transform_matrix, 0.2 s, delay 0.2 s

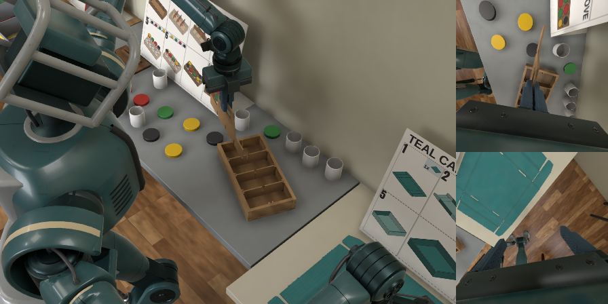R 500 -344 263, 0 0 -100, 0 -100 0, 110. L 354 329 173, -1 1 -100, 95 30 -1, 2. Base. Camera 269 -727 1124, 6 68 -73, 100 -8 1
right matrix: 1.000 -0.001 0.000 0.500 -0.001 -1.000 -0.001 -0.344 0.000 0.001 -1.000 0.263; gripper: 0.110
left matrix: -0.302 0.953 -0.009 0.354 0.953 0.302 0.010 0.329 0.013 -0.006 -1.000 0.173; gripper: 0.002
base: 0.000 0.000 0.000

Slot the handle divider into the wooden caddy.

right matrix: 1.000 -0.001 0.000 0.500 -0.001 -1.000 0.001 -0.344 0.000 -0.001 -1.000 0.263
left matrix: -0.249 0.968 -0.005 0.398 0.968 0.249 0.001 0.258 0.003 -0.005 -1.000 0.170; gripper: 0.000
